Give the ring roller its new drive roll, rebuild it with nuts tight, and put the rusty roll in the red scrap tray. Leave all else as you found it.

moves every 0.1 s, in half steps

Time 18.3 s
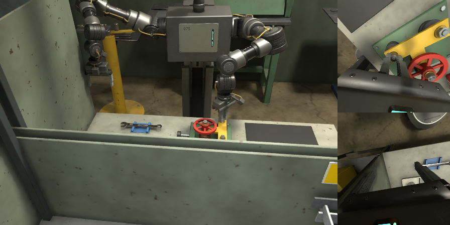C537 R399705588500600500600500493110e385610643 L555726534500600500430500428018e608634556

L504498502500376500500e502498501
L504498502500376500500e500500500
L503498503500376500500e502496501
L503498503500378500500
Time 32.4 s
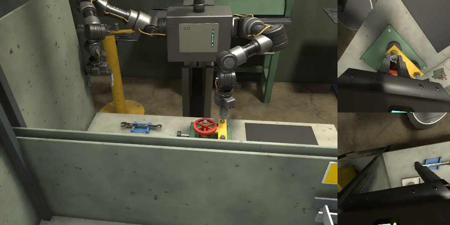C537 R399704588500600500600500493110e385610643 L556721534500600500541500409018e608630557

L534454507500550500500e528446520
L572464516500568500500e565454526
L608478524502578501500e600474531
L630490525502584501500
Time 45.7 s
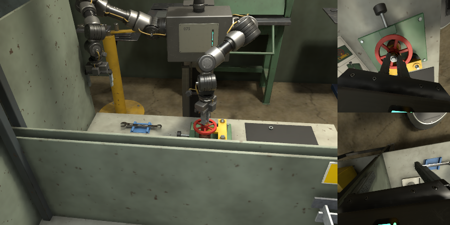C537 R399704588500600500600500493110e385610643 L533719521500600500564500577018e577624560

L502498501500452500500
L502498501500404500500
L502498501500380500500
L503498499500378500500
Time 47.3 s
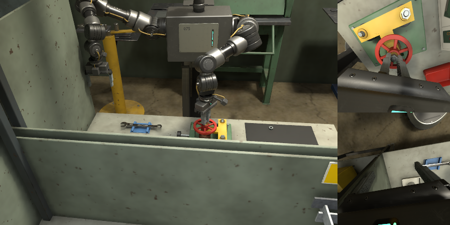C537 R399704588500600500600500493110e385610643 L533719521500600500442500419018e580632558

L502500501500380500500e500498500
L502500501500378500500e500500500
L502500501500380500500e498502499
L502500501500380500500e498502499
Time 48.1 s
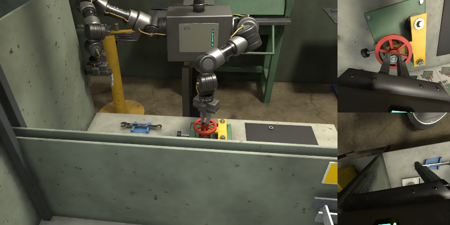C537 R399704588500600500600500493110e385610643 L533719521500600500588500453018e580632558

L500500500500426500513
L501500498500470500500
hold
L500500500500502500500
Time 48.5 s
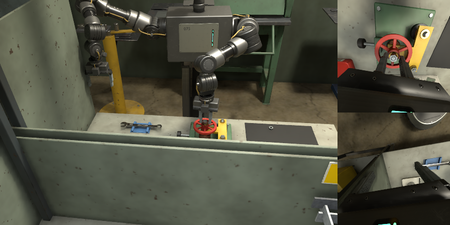C537 R399704588500600500600500493110e385610643 L533719521500600500597500474031e580634557

L499498502500518500500
L499498502500540500500
L500500500500576500500e495478506
L500500500500606500500
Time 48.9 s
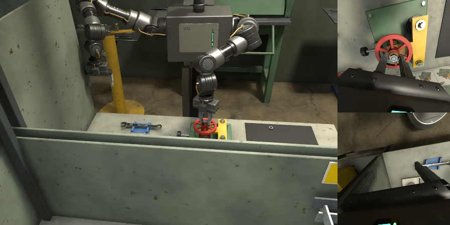C537 R399704588500600500600500493110e385610643 L533719521500600500580500440031e580632558

L502500501500622500500
L502500501500624500500
L502500501500624500500e488468512
L502498501500624500500e491476509
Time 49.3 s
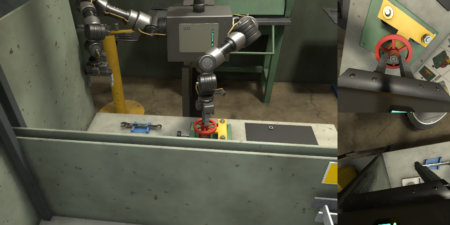C537 R399704588500600500600500493110e385610643 L533719521500600500504500400031e578626560

L502498501500626500500e498490504
L501500498500626500500e500500500
L501500498500626500500e500500500
L500500500500624500500e500500500
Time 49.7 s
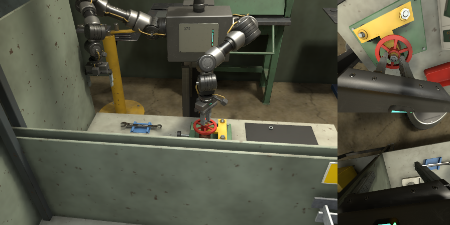C537 R399704588500600500600500493110e385610643 L533719521500600500425500434031e577624560

L499498502500626500500e500500500
L497498501500626500500e497498501
L500498500500628500500e497498501
L500500500500624500500e500500500
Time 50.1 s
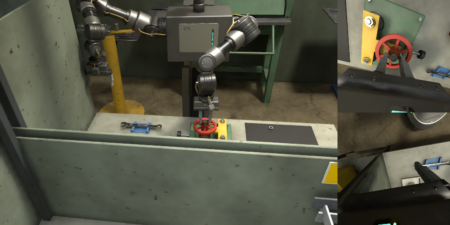C537 R399704588500600500600500493110e385610643 L533718521500600500402500518031e577624560

L502500501500626500500e503500499
L500500500500624500500e500500500
L500500500500626500500e500500500
L500500500500626500500e500500500
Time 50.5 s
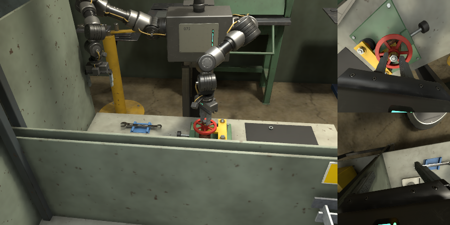C537 R399704588500600500600500493110e385610643 L533718521500600500451500587031e577624560

L500500500500626500500e500500500
L502500501500626500500e500500500
L502500501500620500500e500498500
L503498499500614500500e500498500
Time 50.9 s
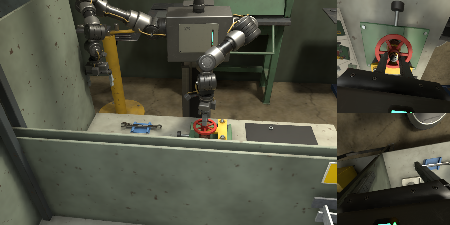C537 R399704588500600500600500493110e385610643 L533719521500600499536500593031e577624561

L502498501500592500500
L502500501500568500469
L499500502500538500500
L500500500
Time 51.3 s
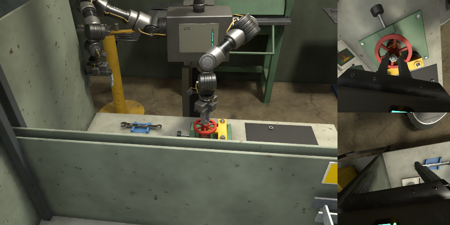C537 R399704588500600500600500493110e385610643 L533718521500600499571501571020e577622561

hold
hold
hold
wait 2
L502500501500452500500
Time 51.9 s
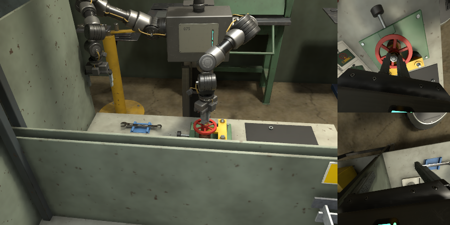C537 R399704588500600500600500493110e385610643 L533718521500600499569500572018e577622561

L502500501500404500500
L502500501502380501500
L500500500502378501500
L500500500500378500500
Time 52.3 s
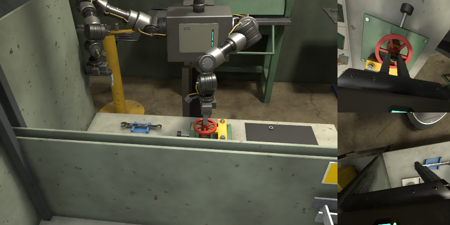C537 R399704588500600500600500493110e385610643 L533718521500600500492500600018e579627559

L500500500500378500500
L500500500500378500500e505520494
L500500500500380500500e501506498
L500500500500378500500e500502500
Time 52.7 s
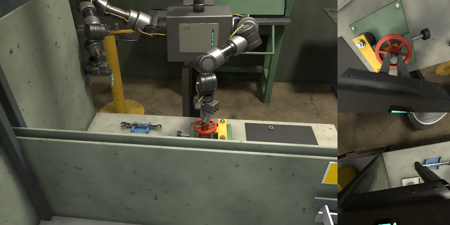C537 R399704588500600500600500493110e385610643 L533718521500600500419500559018e580631558

L502500501500378500500e500500500
L500500500500378500500e500502500
L500500500500378500500e498502499
L500500500500378500500e498502499
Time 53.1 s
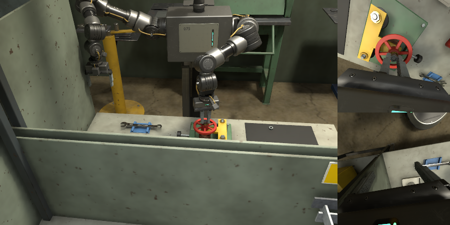C537 R399704588500600500600500493110e385610643 L533718521500600500403500476018e580632558

L500500500500378500500e498502499
L500500500500380500500e500500500
L500500500500378500500e500500500
L500500500500378500500e499494502
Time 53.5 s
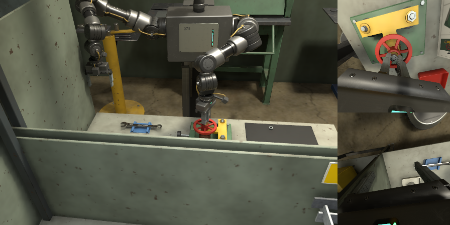C537 R399704588500600500600500493110e385610643 L533718521500600500455500411018e580632558

L500500500500378500500e500500500
L502500501500378500500e501504498
L502500501500378500500e503502499
L502500501500378500500e500498500
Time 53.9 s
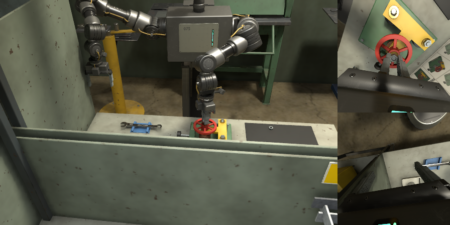C537 R399704588500600500600500493110e385610643 L533718521500600500538500408018e580632558

L502500501500376500500e497496501
L502500501500376500500e500500500
L502500501500386500515
L502500501500428500513
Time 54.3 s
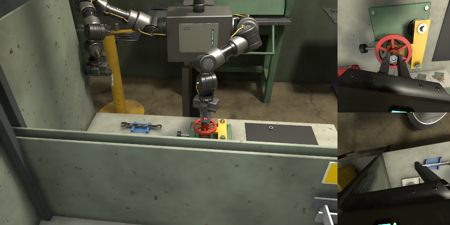C537 R399704588500600500600500493110e385610643 L533718521500600500594500465028e580632557

L502500501500470500500
hold
L500500500500504500500
L500500500500518500500
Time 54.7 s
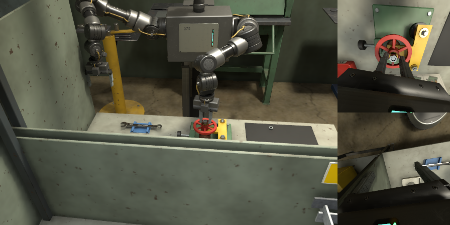C537 R399704588500600500600500493110e385610643 L533718521500600500595500469031e581633557

L500498500500540500500
L500498500500576500500
L500500500500606500500e491472509
L499500502500622500500
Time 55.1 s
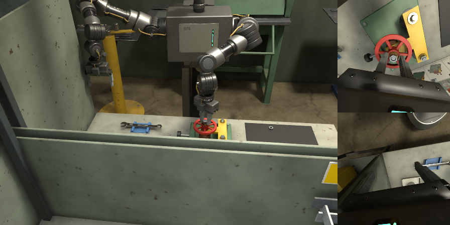C537 R399704588500600500600500493110e385610643 L533718521500600500562500422031e580630558

L499500502500624500500
L500500500500626500500
L501500498500626500500
L500498500500626500500e493486506
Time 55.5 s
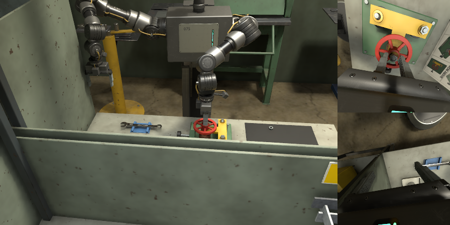C537 R399704588500600500600500493110e386610643 L533718521500600500477500403031e578625560

L500498500500626500500e495494502
L500498500500624500500e500498500
L500498500500626500500e500500500
L500500500500626500500e500502500
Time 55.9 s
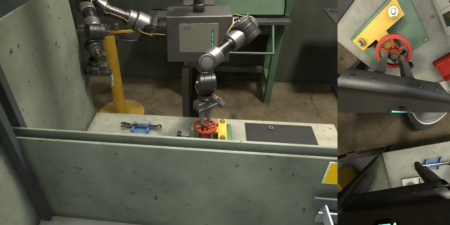C537 R399704588500600500600500493110e385610643 L533718521500600500410500456031e577624561

L500500500500624500500e500500500
L500500500500626500500e500498500
L500500500500626500500e502498501
L502500501500626500500e500500500
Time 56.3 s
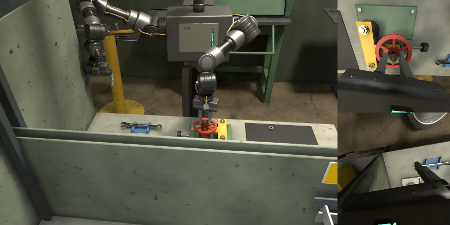C537 R399704588500600500600500493110e385610643 L533718521500600500409500542031e577624561

L500498500500626500500e500500500
L501498498500626500500e500500500
L500500500500626500500e498502499
L500500500500626500500e501504498
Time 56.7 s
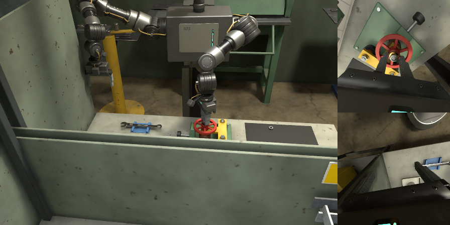C537 R399704588500600500600500493110e385610643 L533718521500600500477500597031e577624561

L500500500500626500500
L503500499500620500500e500498500
L502500501500612500500e501502498
L500502500502592501500
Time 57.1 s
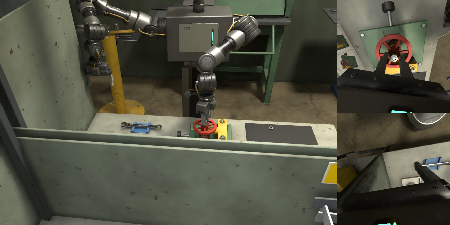C537 R399704588500600500600500493110e385610643 L533718521500600500555500583031e577624561

L500500500500570500469
L499498502500538500500
hold
L500500500
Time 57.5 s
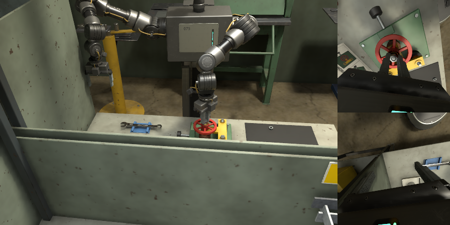C537 R399704588500600500600500493110e385610643 L533718522500600500574500568019e576622561

L501500498500500500500
hold
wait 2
L501500498500450500500
L501500498500402500500
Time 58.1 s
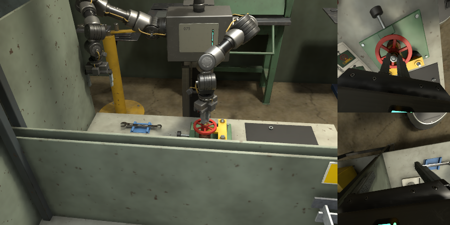C537 R399704589500600500600500493110e385610643 L533718522500600500566500575018e576623561

L501500498500378500500
L503500499500376500500
L503500499500378500500
L503502499500378500500
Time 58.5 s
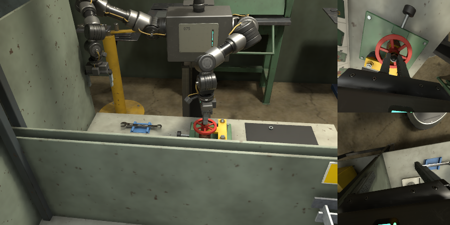C537 R399704588500600500600500493110e385610643 L532718521500600500485500599018e579629559

L503500499500376500500e505520494
L502500501500378500500e501506498
L504500502500378500500e503502499
L504500502500376500500e503500499
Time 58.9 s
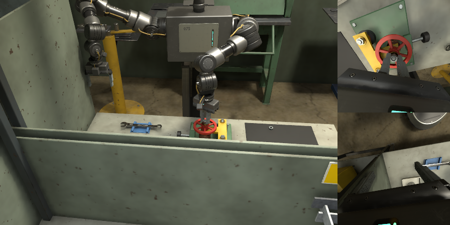C537 R399704588500600500600500493110e385610643 L533718521500600500414500552018e580631558

L503500503500378500500e500498500
L503500503500376500500e500496500
L501500503500376500500e498502499
L501500503500378500500e498502499
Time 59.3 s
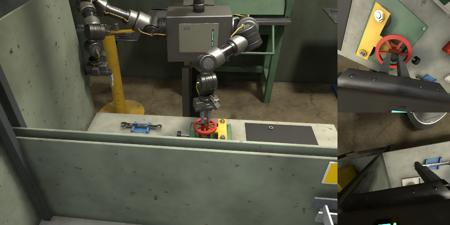C537 R399704588500600500600500493110e385610643 L533718521500600500405500468018e580631558

L499500502500376500500e496502500
L499500502500378500500e495496502
L499500502500376500500e497498501
L499500502500378500500e496500500
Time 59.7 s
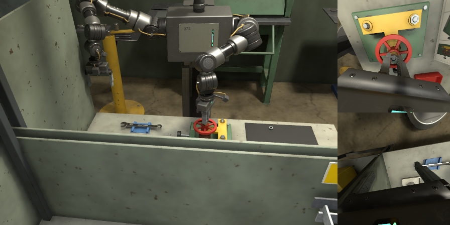C537 R399704588500600500600500493110e385610643 L533718521500600500464500407018e580631558

L499500502500378500500e500500500
L499500502500378500500e500502500
L500500500500378500500e498504499
L500500500500376500500e500500500
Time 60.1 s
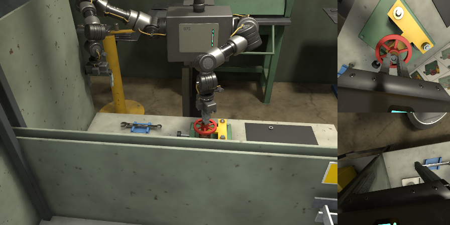C537 R399704588500600500600500493110e385610643 L533718521501600500549500413018e580631558

L498500499500378500500e502500501
L498500499500384500515e500502500
L500500500500424500513
L501500498499470502500
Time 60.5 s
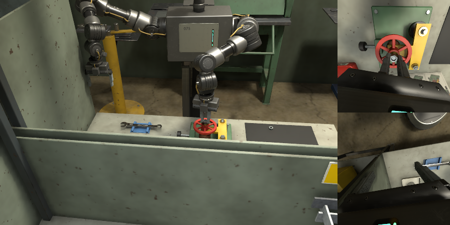C537 R399704588500600500600500493110e385610643 L533718522500600500595500469025e580632558

hold
L500500500500504500500
L499500502500518500500
L500500500500538500500
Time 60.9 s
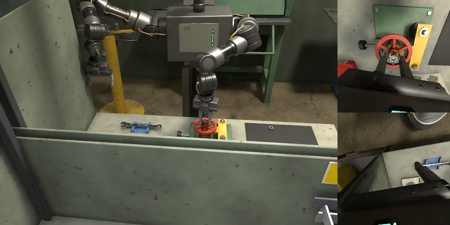C537 R399704588500600500600500493110e385610643 L533718521500600500594500466031e580632558

L503500499500574500500
L503500499500606500500e491472509
L500498500500624500500
L500498500500626500500
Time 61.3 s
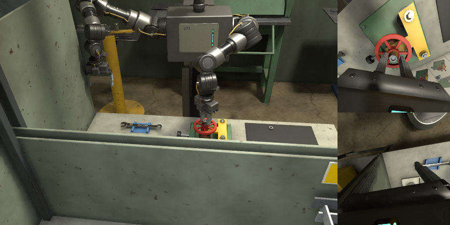C537 R399704588500600500600500493110e385610643 L533718521500600500554500416031e579627559

L500498500500626500500
L502500501500624500500e495484506
L501500503500626500500e499494502
L499500502500626500500e500500500
